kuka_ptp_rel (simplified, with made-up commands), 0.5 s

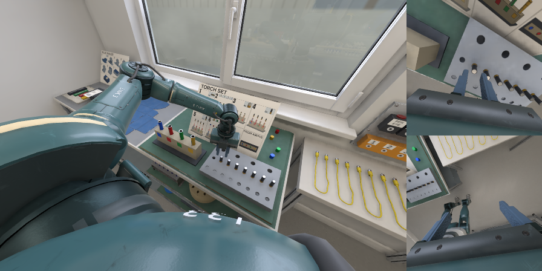R joints -13 131 37 95 -48 102 -153, 380 -336 499, 0 0 -100, 0 -100 0, 110. L joints 92 45 -114 100 -92 68 -103, 451 218 106, -2 0 -100, 36 -93 -1, 28. Torso joints 458. Base. Head 38 44. Camera 94 50 589, 57 44 -70, 61 -79 0

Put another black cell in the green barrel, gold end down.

R: PTP_REL {A1 -0.05, A2 -0.35, A3 -0.20, A4 0.70, A5 -0.28, A6 -0.50, A7 0.25}
L: PTP_REL {A1 -2.46, A2 -1.18, A3 -1.14, A4 -1.86, A5 -1.60, A6 -2.64, A7 0.11}
SET_torso({t1 4.1})
